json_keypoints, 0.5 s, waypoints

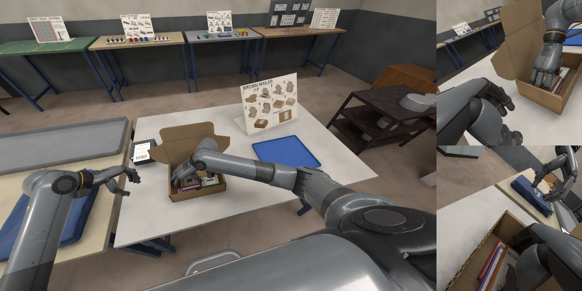R 466 37 840, 1 0 -100, 3 100 0, 87, tips 16 -12 122, 28 91 124, 6 92 124, -17 92 121. L 452 243 935, -17 -29 -94, -87 50 0, 36, tips 17 -20 123, 26 -73 125, 6 -73 124, -15 -73 121. Base. Head -14 49. Camera 125 -20 1461, 64 -16 -75, -25 -97 0
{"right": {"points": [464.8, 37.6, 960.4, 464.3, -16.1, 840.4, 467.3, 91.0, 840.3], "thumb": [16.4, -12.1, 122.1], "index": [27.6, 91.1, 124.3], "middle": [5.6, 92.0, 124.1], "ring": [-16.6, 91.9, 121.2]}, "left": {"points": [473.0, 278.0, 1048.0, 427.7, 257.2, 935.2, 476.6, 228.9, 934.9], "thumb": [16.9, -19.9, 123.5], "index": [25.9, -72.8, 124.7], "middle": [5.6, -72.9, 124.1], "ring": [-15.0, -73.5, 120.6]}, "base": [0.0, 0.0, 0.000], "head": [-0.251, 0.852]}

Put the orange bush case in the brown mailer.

{"right": {"points": [465.0, 38.9, 957.5, 464.1, -20.0, 838.3, 467.2, 94.7, 836.8], "thumb": [16.2, -15.8, 120.9], "index": [28.3, 97.3, 124.2], "middle": [5.6, 98.6, 124.2], "ring": [-17.2, 98.5, 121.2]}, "left": {"points": [473.5, 278.4, 1047.7, 428.1, 257.7, 934.9, 477.2, 229.3, 934.6], "thumb": [16.7, -19.9, 123.3], "index": [25.9, -72.3, 124.6], "middle": [5.6, -73.0, 124.2], "ring": [-15.2, -73.5, 120.6]}, "base": [0.1, 0.0, 0.001], "head": [-0.252, 0.852]}
